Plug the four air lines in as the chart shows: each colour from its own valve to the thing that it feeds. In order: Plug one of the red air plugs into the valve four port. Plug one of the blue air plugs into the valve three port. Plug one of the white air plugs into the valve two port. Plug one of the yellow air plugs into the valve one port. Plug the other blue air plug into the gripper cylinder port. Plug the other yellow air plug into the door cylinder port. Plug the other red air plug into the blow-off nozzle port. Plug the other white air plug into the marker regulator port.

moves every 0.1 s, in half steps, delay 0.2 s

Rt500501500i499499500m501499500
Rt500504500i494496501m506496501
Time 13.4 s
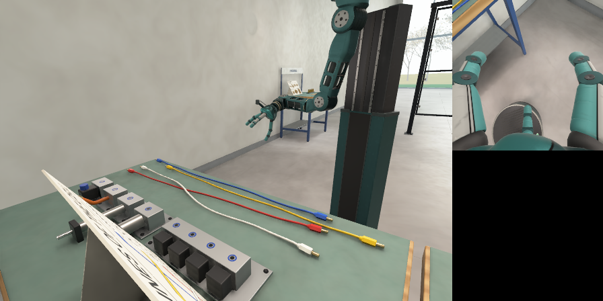C517 R540569566433573487531544584148t500416653i572542653m428542653e619531533

Rt500523506i480489505m520489505
Rt500529507i480489505m520489505
Rt500529505i480489503m520489503
Rt500533500i480489501m520489501
Rt500536494i480489500m520489500
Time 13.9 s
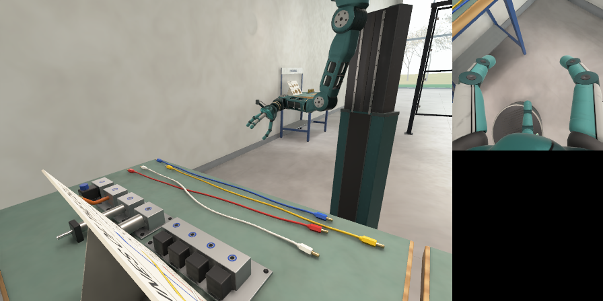C517 R540569566433573487531544584107t500441659i555532657m445531657e619531533

Rt500535489i481489498m519489498
Rt500533485i485491497m515491497
Rt500530480i490494496m510494496
Rt500527477i493496496m507496496
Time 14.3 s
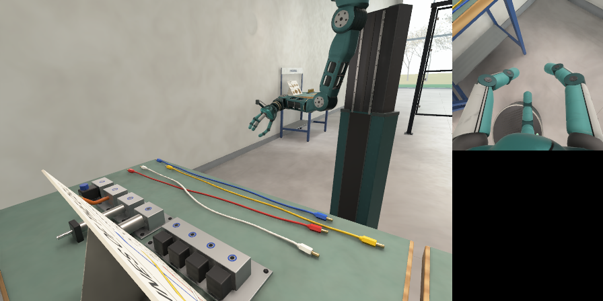C517 R540569566433573487531544584042t500484651i531518657m469518657e619531533

Rt500522479
Rt500517482i498499499m502499499
Rt500513479
Rt500508486 B502500500
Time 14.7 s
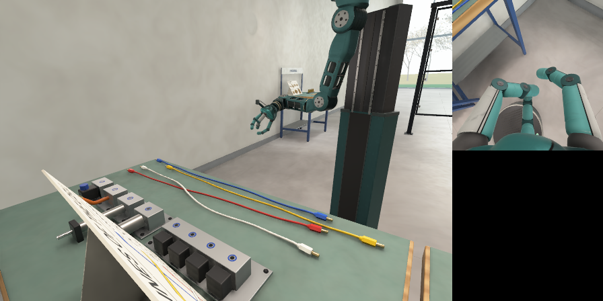C517 R540569566433573487531544584031t500519625i523513652m477513652e619531533

Rt500503491 B509500500
Rt500501494 B518500501
Rt500500495 B528500501
B536500502
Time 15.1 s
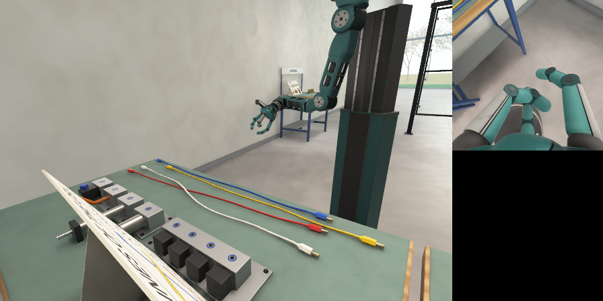C517 R538569566433573487531544584037t500529607i522513652m478513652e616531532

Rt500500499 B544500502
B551500503
Rt500500501 B558500503
Rt500500502 B564500503
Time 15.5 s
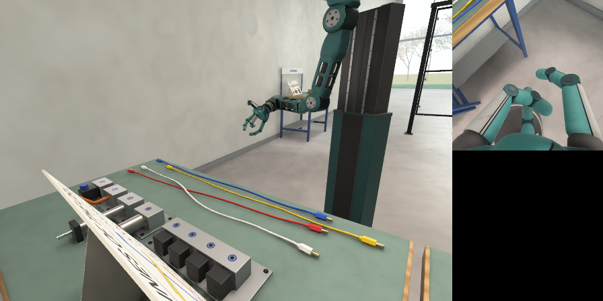C517 R523569559433573487531544585037t500529603i522513652m478513652e601531525

B568500503
Rt500500502 B572500504
B573501504
B575501504
